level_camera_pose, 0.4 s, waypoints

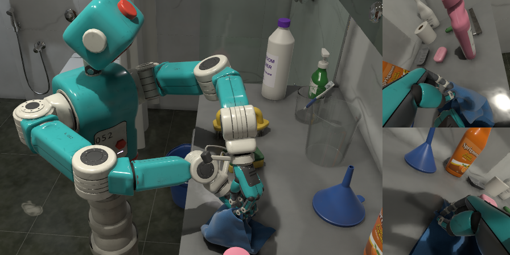R 126 625 567, 25 93 26, 80 -5 -60, 0, tips 11 28 80, 11 38 81, 4 30 41, -6 28 37, -14 28 34. L 84 529 485, -32 95 -3, -63 -18 75, 0, tips 8 -26 81, 11 -36 82, 4 -30 42, -6 -28 37, -14 -28 34. Camera 654, 0 58 82, 100 -1 0
R532656392525593526580495440000t500500500i500500500m500500500r500500500l500500500 L521632371468595497437482575000t500500500i500500500m500500500r500500500l500500500

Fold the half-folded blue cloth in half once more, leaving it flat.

R531656392525593526580495440000t501509496i501491496 Lt504487495i501510496
